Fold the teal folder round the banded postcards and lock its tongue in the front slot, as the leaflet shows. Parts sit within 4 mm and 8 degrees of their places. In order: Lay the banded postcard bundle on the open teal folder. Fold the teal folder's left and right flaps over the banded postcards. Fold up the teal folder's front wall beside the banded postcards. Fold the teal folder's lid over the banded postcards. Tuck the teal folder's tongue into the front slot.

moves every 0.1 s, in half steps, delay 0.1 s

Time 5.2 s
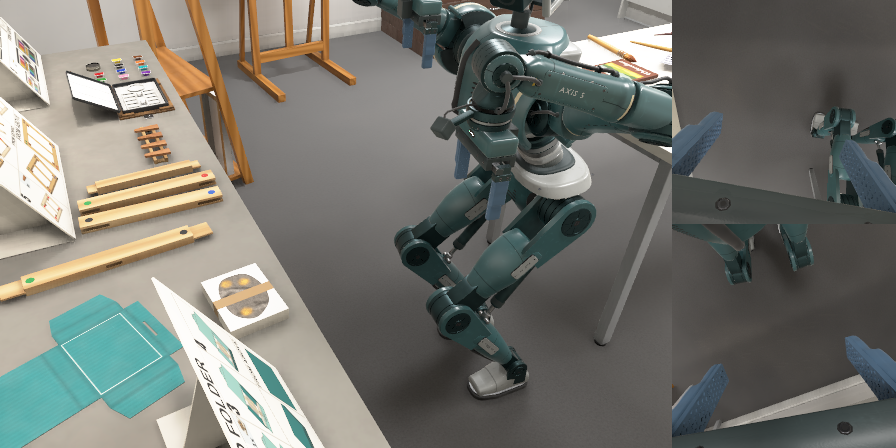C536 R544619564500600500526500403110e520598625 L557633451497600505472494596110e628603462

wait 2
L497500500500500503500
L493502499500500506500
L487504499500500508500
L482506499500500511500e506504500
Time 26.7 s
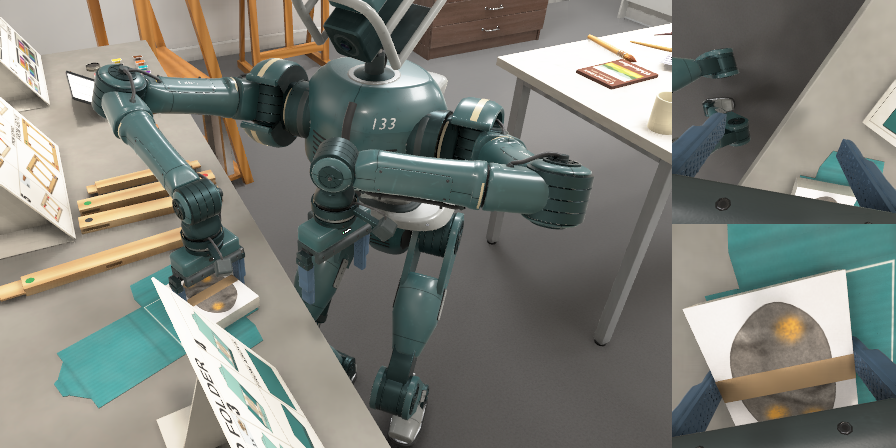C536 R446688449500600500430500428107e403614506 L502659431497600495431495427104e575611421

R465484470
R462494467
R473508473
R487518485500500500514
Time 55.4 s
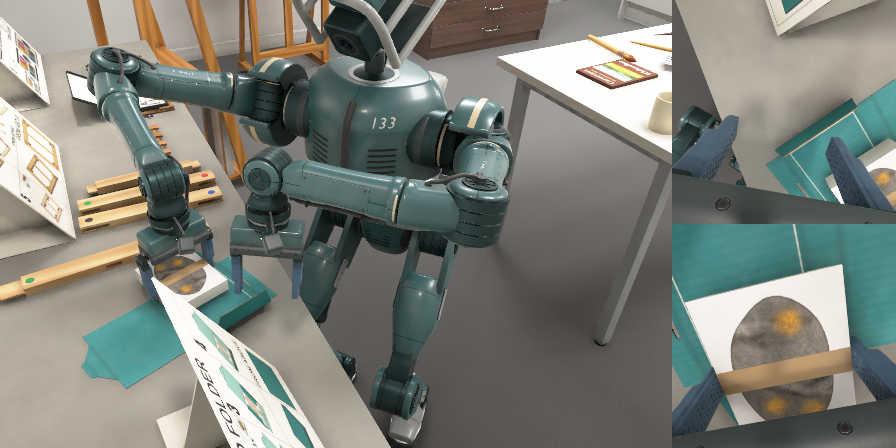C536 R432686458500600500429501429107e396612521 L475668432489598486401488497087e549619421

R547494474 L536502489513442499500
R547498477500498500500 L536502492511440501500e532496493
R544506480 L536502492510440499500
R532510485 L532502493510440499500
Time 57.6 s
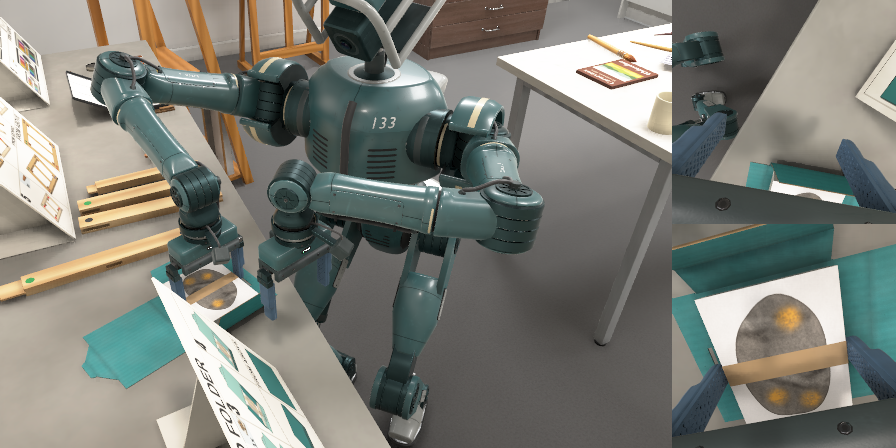C536 R446683452500600500430500429110e403608509 L487668431497600495431494428103e560620418

R449470518
R419484529500500500494
R400494535e466514576 L490508504
R397500538e470516575 L477516510
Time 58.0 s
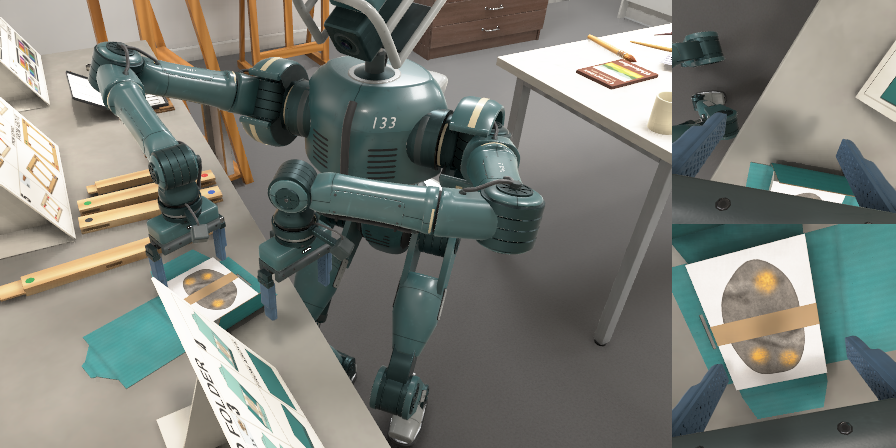C536 R436676455500600500430500429109e399608518 L487668431497600495431494428103e560620418

R400502535e475522571 L462526518
R406504536e481524563 L451532523
R423506528e486520547 L456530523
R444506521e491512532 L469520519
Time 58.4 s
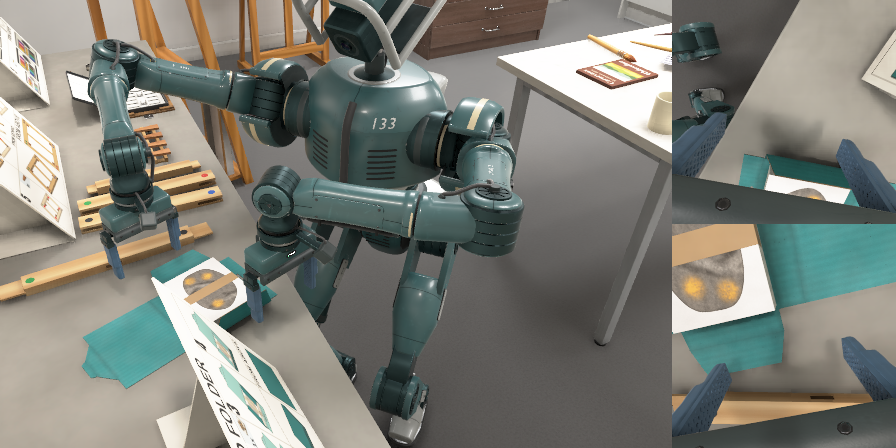C536 R414676463501600500430500429104e393612533 L480673434497600495431494428103e552622419

R471504510 L487510509
R491500502 L496504501
hold
hold
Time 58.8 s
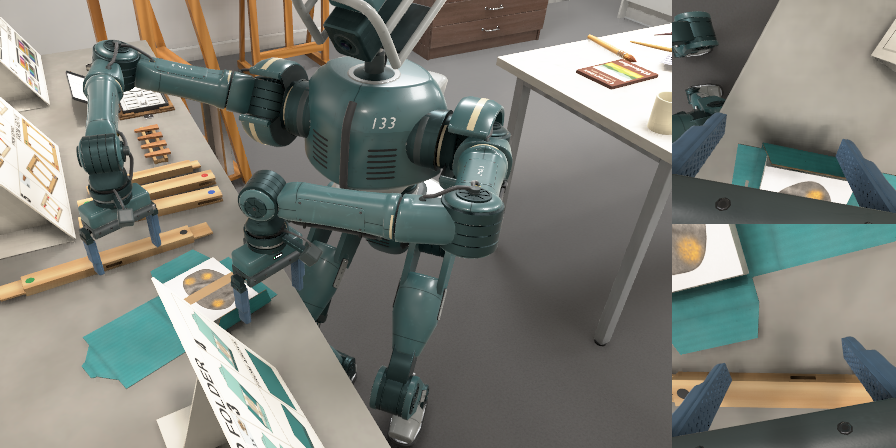C536 R407677466500600500430500429104e392614538 L475676436497600495431494427103e548623420

hold
hold
R497526505 L496518504
R495548510501500501500 L491536508
R494552508 L490542509
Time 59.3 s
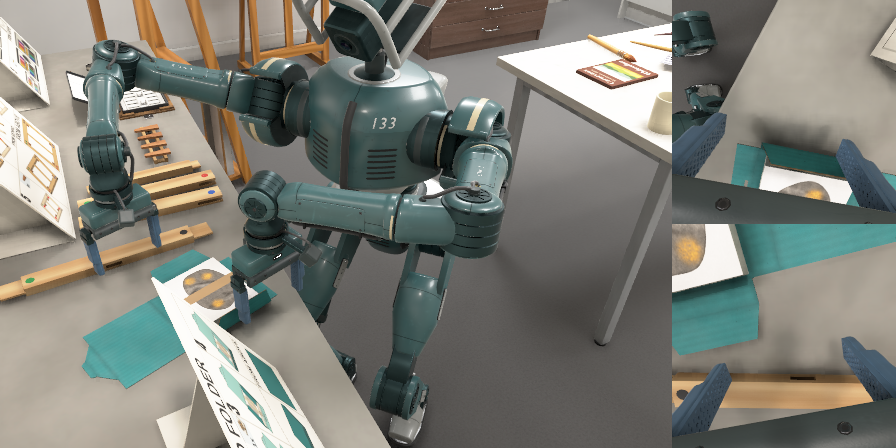C536 R406679466500600500430500429104e392615538 L475677437496600495431494428103e547624420

R499542501501500501500 L494536508
R501530499 L497526508
R503520497 L495516507
L493506507
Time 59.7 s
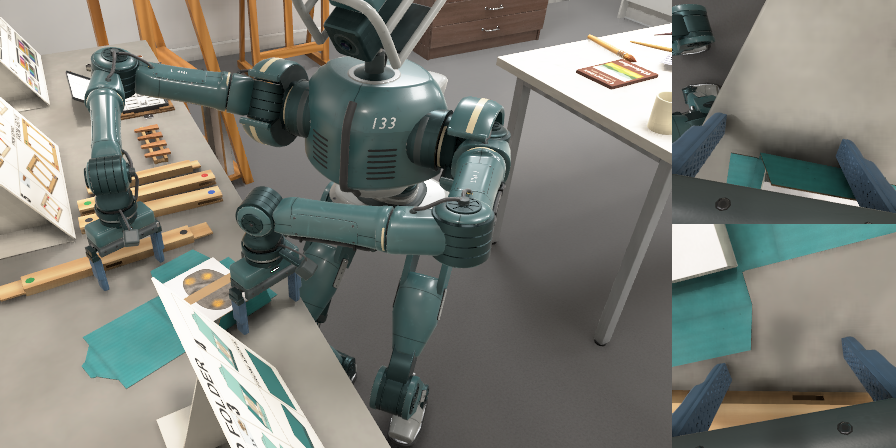C536 R406688467499600502430500429104e391618537 L474685439497600495431494428103e545628420

R503502497 L492502509
L491496511
L491492511
L490492509
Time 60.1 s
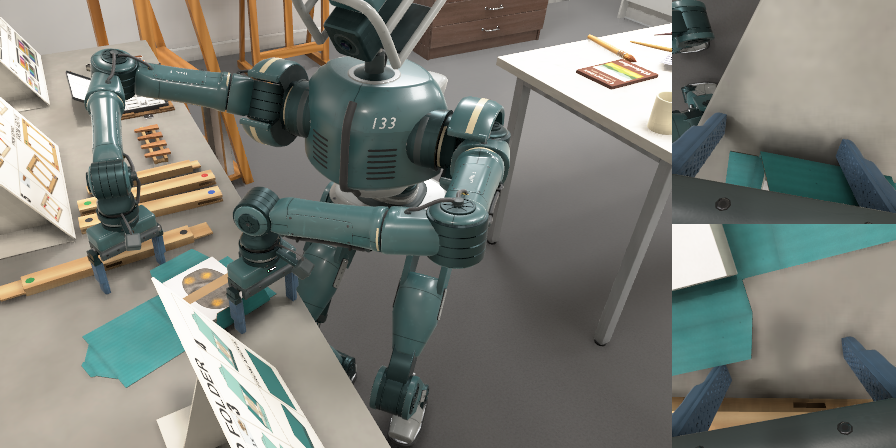C536 R406689466499600502430500429104e391618536 L472686440497600495431494427103e543628421

R501500499 L491496511
R503500497 L492502509
L494508505
R503498495 L496512504
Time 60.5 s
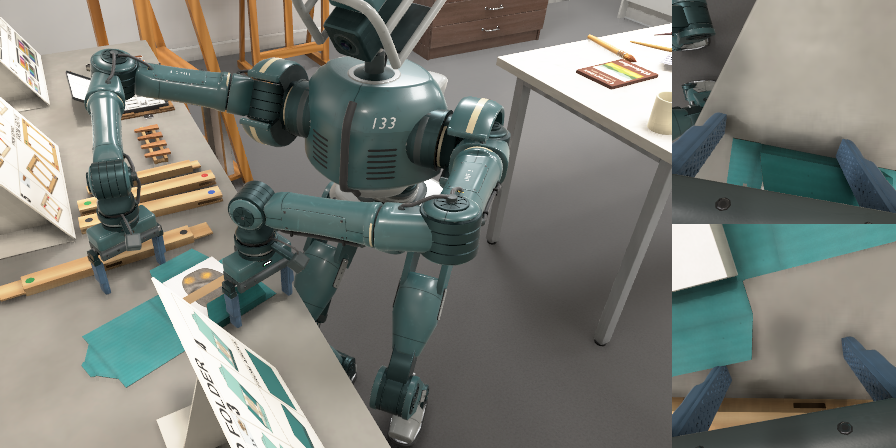C536 R407689466499600502430500429104e391618536 L470685442496600495431494427103e541627422

R505498493 L496512504
R504494496
R503490497
R504486496
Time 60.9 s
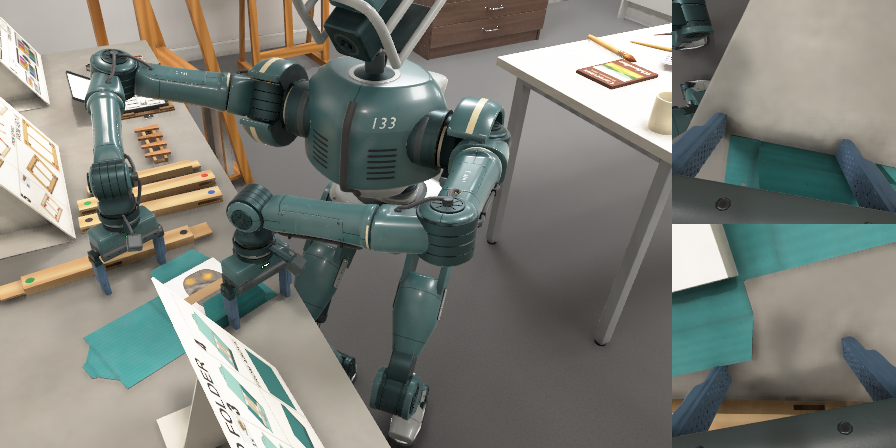C536 R407688465499600502430500429104e391618535 L469687443497600495432494427103e540628422

R504486496
R507486493499500499500
R509484492497500497500
R510484491496502496500
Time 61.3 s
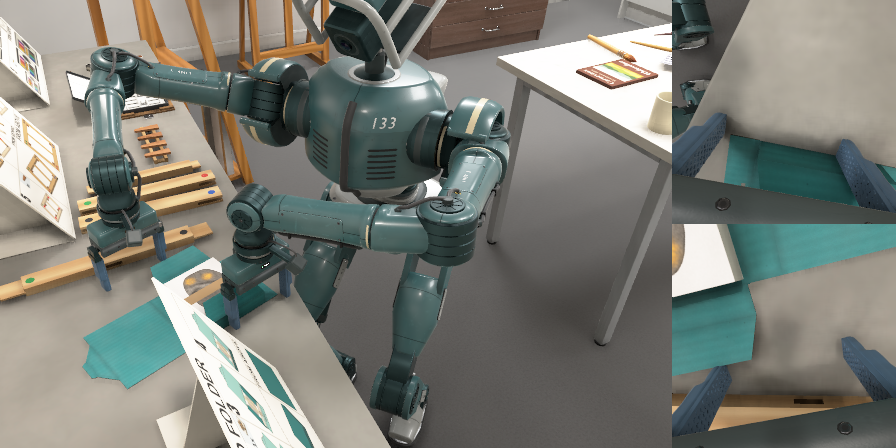C536 R408685465499600502430500428104e392617534 L469687443496600494432494427103e540628422

R510486491496502496500
R510488491495500497500
R512492489495500497500
R512504487495502494500
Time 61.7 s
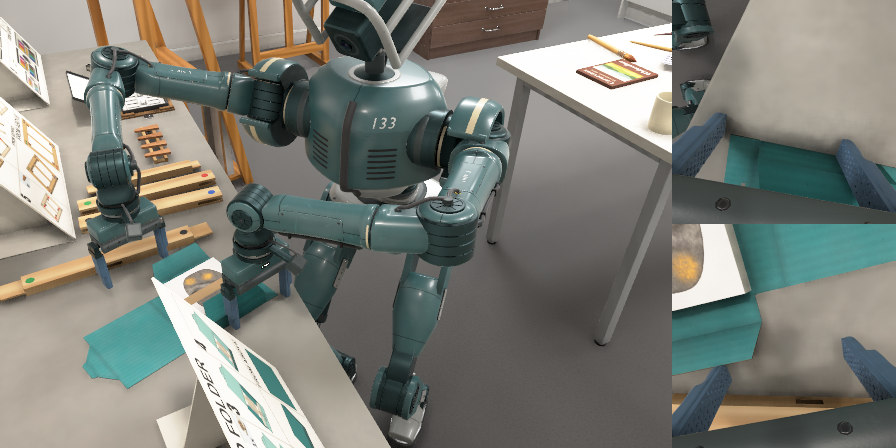C536 R410682463502600499430500428104e392616535 L469687443496600494432494427103e540628422

R512514487495502494500
R511520488495500494500e500502494
R509520489
R505518493
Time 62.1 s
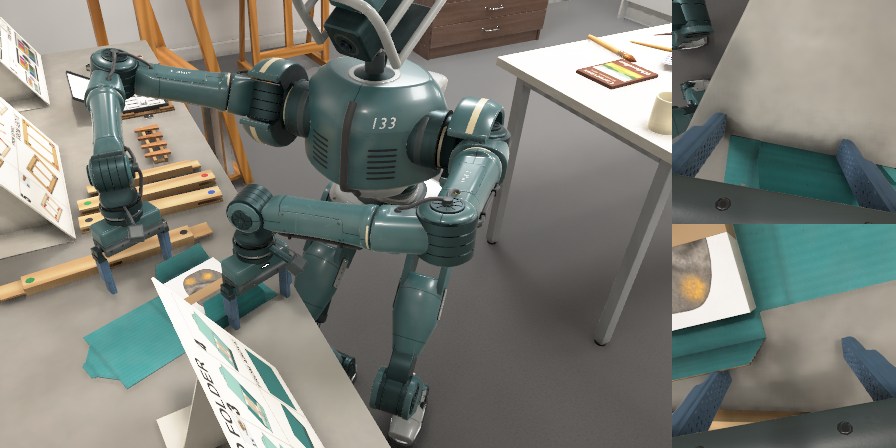C536 R413684460506600495430501429104e392617534 L469687443496600495432494427103e540628422

R503518497
R501516499501500504500
R500520500507500507500
R499514499509500510500
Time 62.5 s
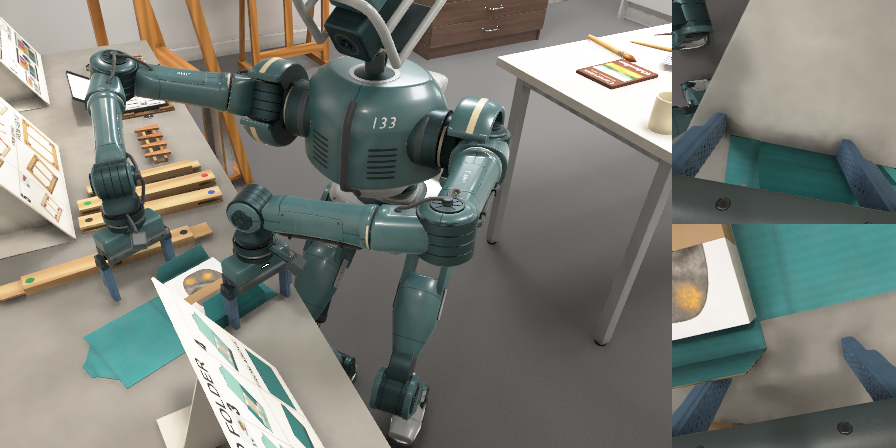C536 R414687459506600495430501428104e392617532 L469687443497600495432494427103e540628422

R500506494509502510500
R505502493
R506500492
R506500492500500500500
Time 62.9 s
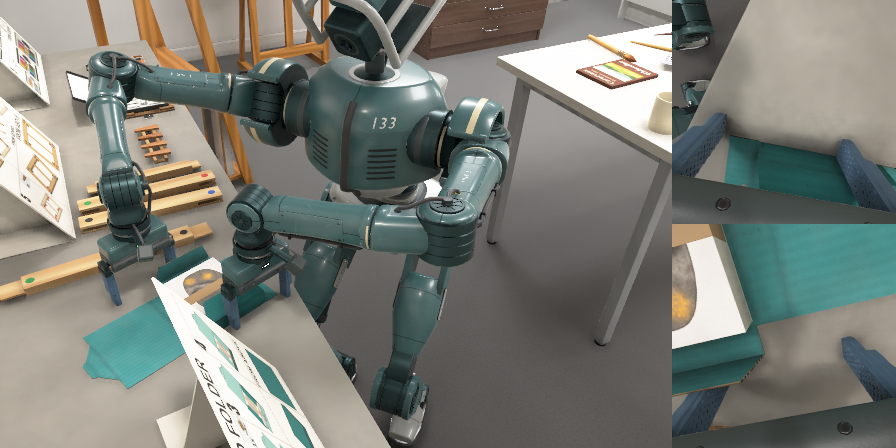C536 R413689459499600502430501429104e393616527 L469687443497600495432494427103e540628422

hold
R506500495
hold
hold
R504496496
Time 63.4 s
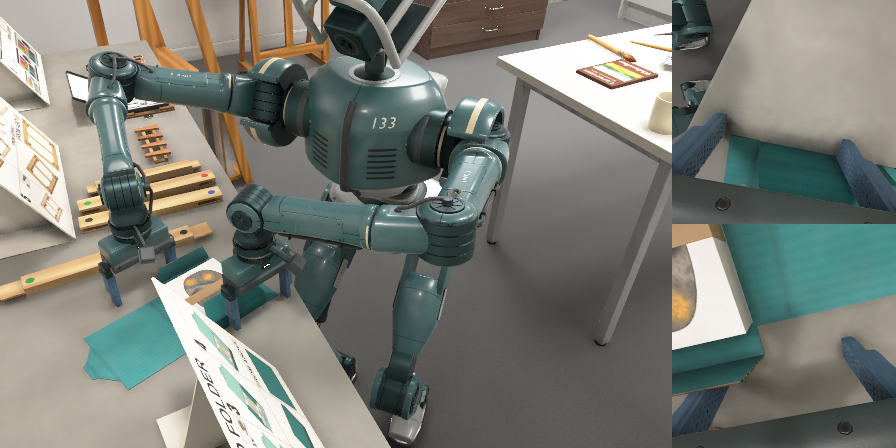C536 R414689458498600502430501428104e394616526 L469687443497600494432494427103e540628422

R504492496
R504490496
R504488496
R504488496
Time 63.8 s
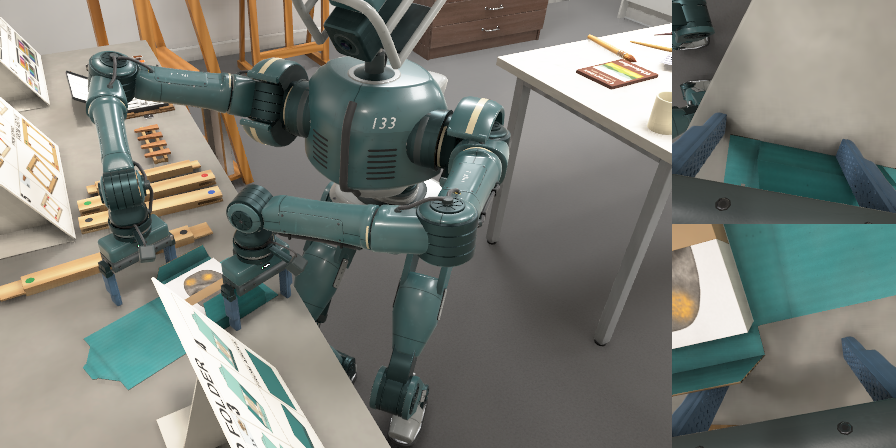C536 R414688458499600502430501428104e394615526 L469687443497600494432494427103e540628422

R504488496
R506490495496502498500
R507490493495502497500
R509492492 L498498504
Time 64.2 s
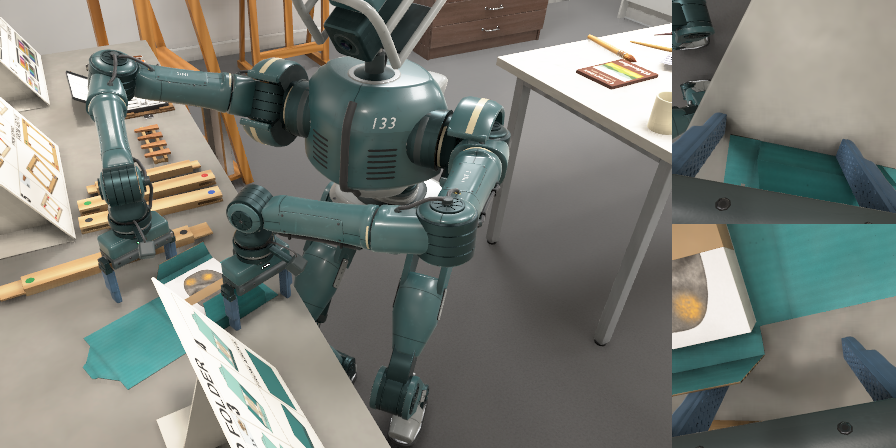C536 R415686458499600502430500428104e394615526 L469687443497600494432494427103e540628422

R510496491 L497494503
R512502489 L496488501
R512506489 L496484501
R512504489 L496486501
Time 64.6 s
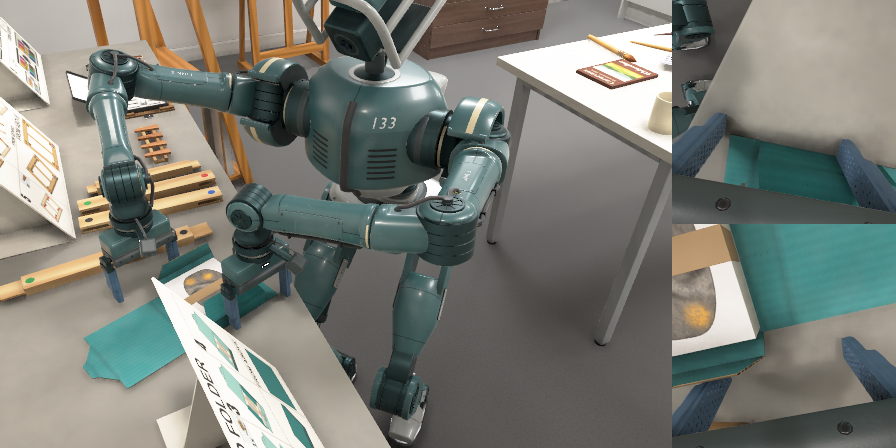C536 R416685456500600501430500428104e394614525 L469686443497600495432494427103e540628422

R511502488499498499500 L494486500501502501500
R508496488491480492500 L497486500507502507500
R509486486482460486500 L501484499515500514500
R515480484476446482500e488514535 L506484500519500518500
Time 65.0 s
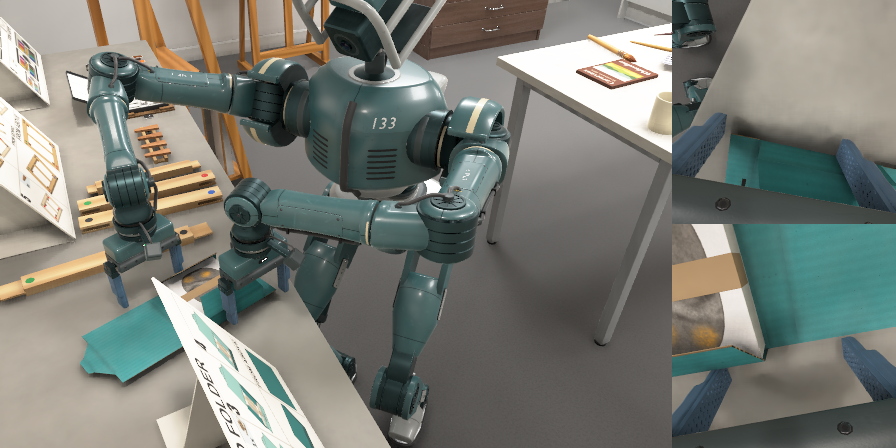C536 R418685454503600498435500424104e394615524 L469683443495600497432494427103e541627422

R521478481473440481500e490516531 L505486503519500518500e545512484
R527476479471440483500e490518525 L504486510519502518500
R531478481473440484500e492518512 L502486517517500517500
R534478484478440490500 L503486521516500515500
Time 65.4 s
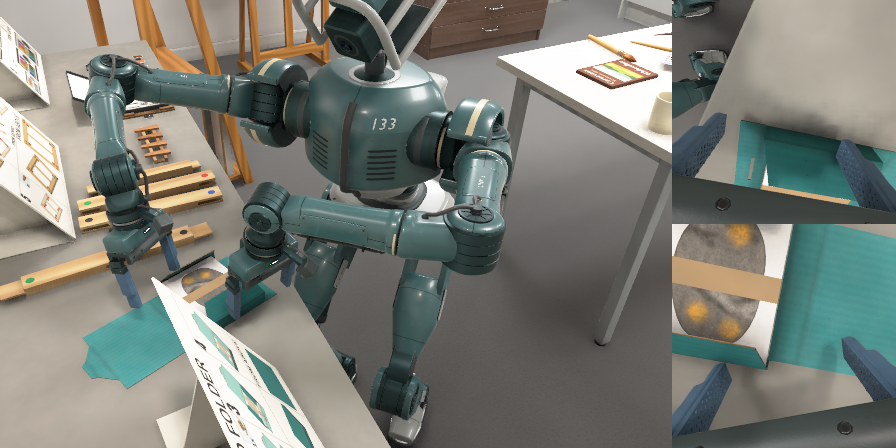C536 R422681450519597484471490405104e392619530 L470680443482598511432495427103e550630419

R535478485482440495500 L503484524515500514500
R538484488489442499500 L503484530513500512500
R535490491496442504500 L503486530511500509500
R533498495502442509500 L501494528508500509500
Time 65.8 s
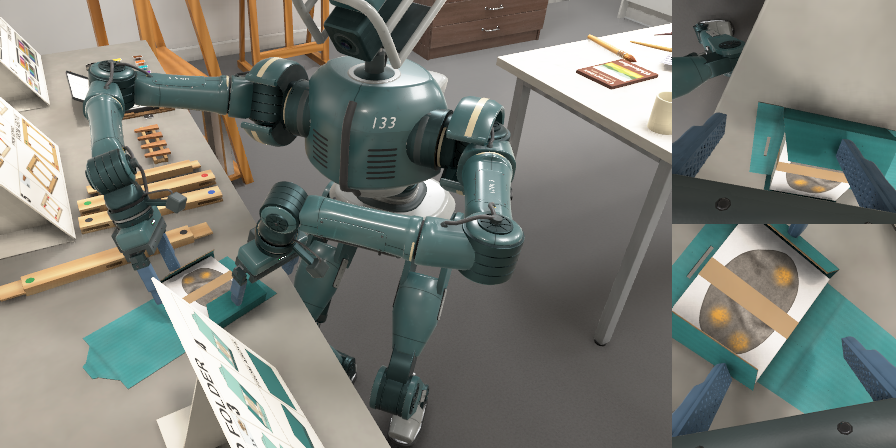C536 R429677446532593483514477404104e392621527 L470677449472594521433496426103e555633417

R530506497506444510500 L500500524507500507500
R528512499511450512500e524490443 L500504518507500505500
R526518499513454512500e527488441 L499506514
R521520500515462511500 L500506506501500501500
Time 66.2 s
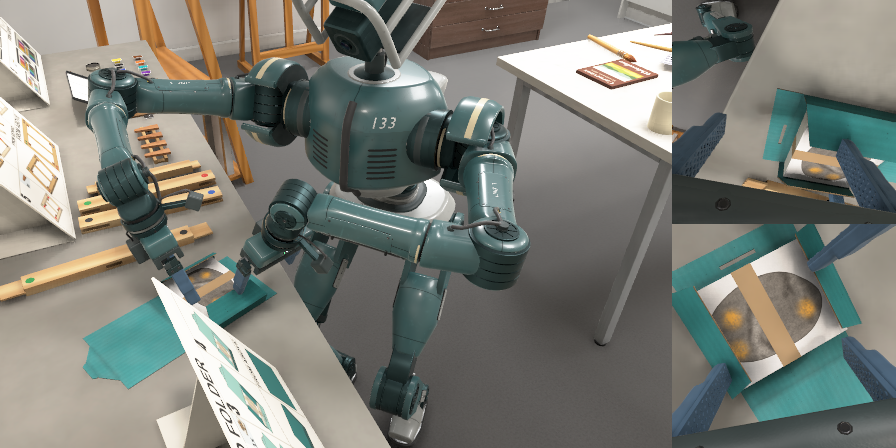C536 R435678445529596500553484417104e396620516 L471676454467591526433497426103e557635417

R515522502518470508500 L499504501
R508524503517484507500
R503522500512494505500
R500514500
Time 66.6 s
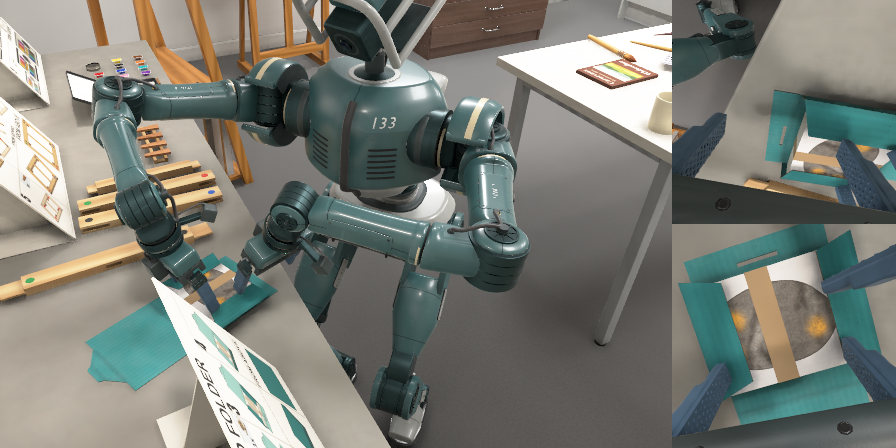C536 R439682445521596517571497430104e401619505 L470677455466590526433496426103e557636417

hold
hold
hold
L510498491500494500500
